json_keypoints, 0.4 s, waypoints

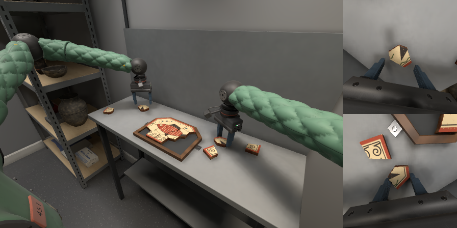R 735 -206 844, 0 0 -100, 50 87 0, 52. L 754 302 860, 0 0 -100, -58 81 0, 78. Base. Camera 186 -370 1286, 67 54 -51, 62 -79 -2
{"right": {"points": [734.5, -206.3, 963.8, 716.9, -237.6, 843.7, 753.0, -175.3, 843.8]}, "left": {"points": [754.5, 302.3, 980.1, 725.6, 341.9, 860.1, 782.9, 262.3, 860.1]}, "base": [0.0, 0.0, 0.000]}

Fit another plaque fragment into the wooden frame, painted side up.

{"right": {"points": [730.5, -200.2, 1000.0, 712.5, -225.6, 880.0, 749.1, -175.2, 880.1]}, "left": {"points": [754.3, 302.4, 980.2, 725.5, 342.0, 860.2, 782.8, 262.4, 860.2]}}
